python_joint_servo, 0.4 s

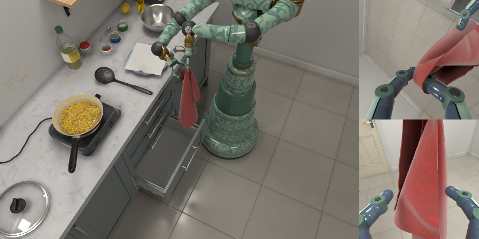R joints 23 42 -15 84 115 -68 15, 434 -175 1141, 30 92 -24, 95 -31 0, 50, tips 0 -30 96, 0 30 97. L joints 91 -16 -88 59 55 -95 95, 460 -136 1210, 52 20 -83, -77 -31 -56, 0, tips 0 0 96, 0 -6 99. Torso joints 581. Camera 1258 266 2193, -47 -27 -84, -45 89 -3
right.servo_j([0.410, 0.728, -0.253, 1.473, 2.014, -1.191, 0.265])
right.gripper.move(0.050)
right.move_thumb(0.000, -0.030, 0.096)
right.move_index(0.000, 0.030, 0.097)
left.servo_j([1.585, -0.281, -1.536, 1.034, 0.959, -1.659, 1.665])
left.gripper.move(0.000)
left.move_thumb(0.000, 0.000, 0.096)
left.move_index(0.000, -0.006, 0.099)
torso.move(0.581)

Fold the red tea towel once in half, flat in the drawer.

right.servo_j([0.346, 0.724, -0.261, 1.619, 1.943, -1.046, 0.372])
right.gripper.move(0.031)
right.move_thumb(0.000, -0.022, 0.096)
right.move_index(0.000, 0.020, 0.096)
left.move_thumb(0.000, -0.016, 0.086)
left.move_index(0.000, 0.024, 0.078)
